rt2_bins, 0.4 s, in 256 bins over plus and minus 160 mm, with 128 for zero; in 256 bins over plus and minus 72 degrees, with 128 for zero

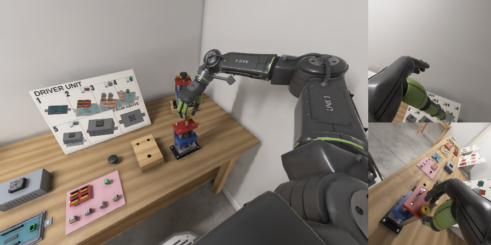R 467 -267 190, -2 11 -99, -15 98 12, 29, tips 15 24 124, 24 68 125, 6 69 125, -10 42 58, -22 41 52. L 399 191 608, 65 -64 -41, -76 -54 -37, 96, tips 15 12 123, 21 -106 124, 4 -106 125, -13 -107 122, -28 -104 102. Base. Head -29 45. Camera 94 -40 583, 62 -34 -71, -48 -88 0

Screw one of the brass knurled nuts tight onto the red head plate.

0 128 130 129 129 128 214 176 128 128 128 128 128 128 128 128 128 128 127 131 128 128 131 128 129 128 128 128 128 0 128 128 128 128 128 128 128 128 128 128 128 128 128 128 128 128 128 128 128 128
